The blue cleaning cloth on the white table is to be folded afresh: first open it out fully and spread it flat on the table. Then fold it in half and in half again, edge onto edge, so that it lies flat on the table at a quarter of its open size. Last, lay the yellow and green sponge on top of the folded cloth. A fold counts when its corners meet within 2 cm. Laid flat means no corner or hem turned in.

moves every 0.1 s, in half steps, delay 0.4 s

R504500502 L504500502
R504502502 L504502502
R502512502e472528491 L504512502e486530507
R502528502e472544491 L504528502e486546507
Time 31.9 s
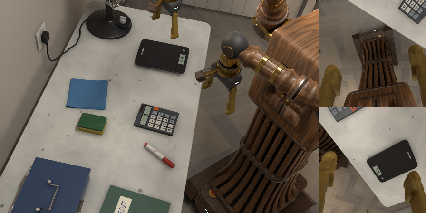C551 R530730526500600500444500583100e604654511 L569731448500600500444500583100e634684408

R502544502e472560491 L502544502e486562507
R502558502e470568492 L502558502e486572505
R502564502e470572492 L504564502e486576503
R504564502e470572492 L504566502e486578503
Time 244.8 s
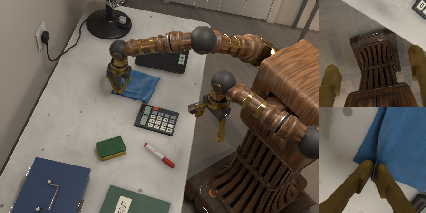C551 R492805516501600500599499486002e565722509 L569767448500600500444500583100e634720408

R482500509
R477500511
R475500513
R477498513
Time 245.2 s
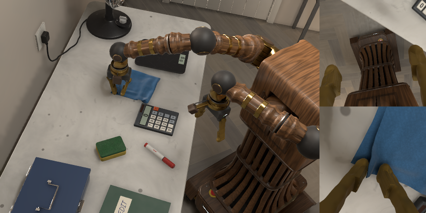C551 R491806515501600500599499486015e564723509 L569767448500600500444500583100e634720408

R479496511
R487486511
R499472512500500502520
R519456519500506502500
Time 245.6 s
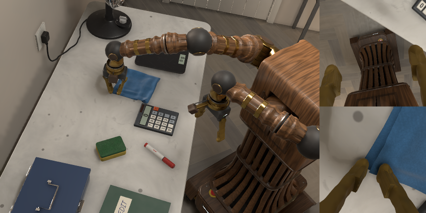C551 R486806517501600500599499486015e561727512 L569767448500600500444500583100e634720408

R537444528500512502540e512478493
R558442539500518500528e525462487
R570446544500518500528e533456484
R572460542500516500500
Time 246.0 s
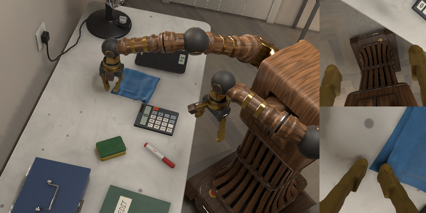C551 R486802519500600500599500484042e560726514 L569767448500600500444500583100e634720408

R562474533500514500500
R543486522
hold
hold
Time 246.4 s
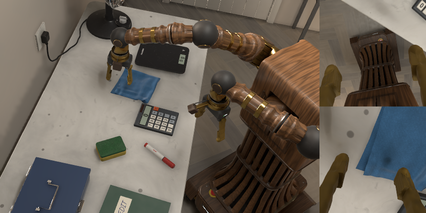C551 R496794526500600500597500475080e568715512 L569767448500600500444500583100e634720408

hold
hold
R527522475500502500460
R549546449500506500460
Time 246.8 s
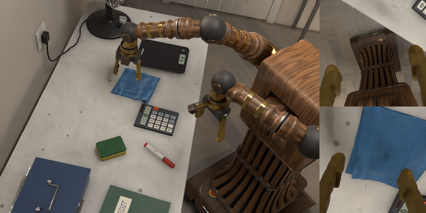C551 R499793528500600500596500472080e571711511 L569767448500600500444500583100e634720408

R553564445500506500460
R542566460500506500460
R523556481500504500472
R512542493
R506522498500500500500
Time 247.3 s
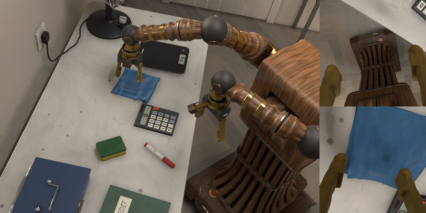C551 R505799522500600500595500470047e574711506 L569767448500600500444500583100e634720408

hold
hold
hold
R502502502500500500490
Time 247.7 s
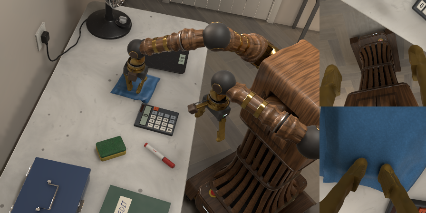C551 R507807519500600500595500469019e574714504 L569767448500600500444500583100e634720408

R502502502500500500490
R502502502500500500493
hold
R502500502500500500495
